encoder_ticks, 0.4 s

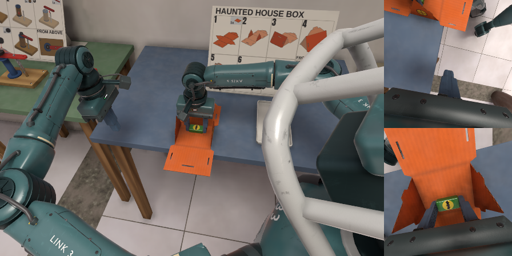R joints 93 2 -102 59 -81 81 -91, 543 18 15, 0 0 -100, 54 84 0, 47. L joints 94 41 -81 70 99 -102 -91, 543 259 129, -9 -14 -99, -84 54 0, 0. Torso joints 256. Base. Camera 30 216 627, 63 -22 -74, -37 -93 -3
3111,2065,883,2716,1130,2973,1011,47,3121,2513,1122,2849,3176,885,1015,0,256,0,0,2048

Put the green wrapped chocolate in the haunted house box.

3109,2065,885,2710,1133,2975,1006,62,3121,2513,1122,2849,3176,885,1015,0,256,0,0,2048
